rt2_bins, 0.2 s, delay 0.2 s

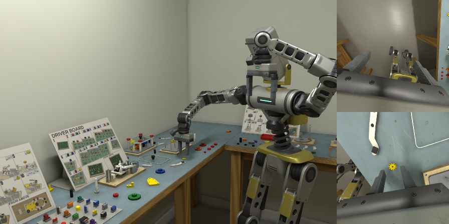R 360 -388 47, 0 0 -100, 36 -93 0, 39. L 402 236 462, 0 0 -100, 0 -100 0, 110. Base. Camera 1316 1089 629, -49 -85 -19, -86 51 -2

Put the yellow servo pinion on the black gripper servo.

0 128 128 119 127 128 128 165 128 128 128 128 128 128 0 128 128 128
